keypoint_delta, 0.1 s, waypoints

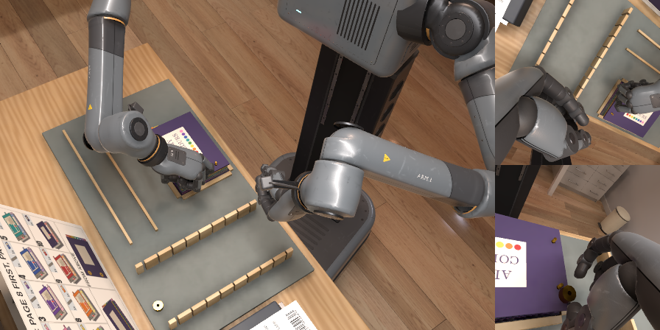R -65 1031 645, 1 100 0, 100 -1 0, 17, tips 17 23 107, 26 70 109, 6 44 75, -13 40 67. L 86 834 537, -30 36 88, 5 -92 39, 5, tips 17 -36 124, 24 -58 124, 6 -58 124, -14 -58 121. Camera 1091, 5 83 56, 100 -6 0

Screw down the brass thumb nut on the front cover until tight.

R499503501505500500496500500t500503499i500496499m500500497r500500497 L500500501500500499501500498t501499500i500501500m500500500r500500500
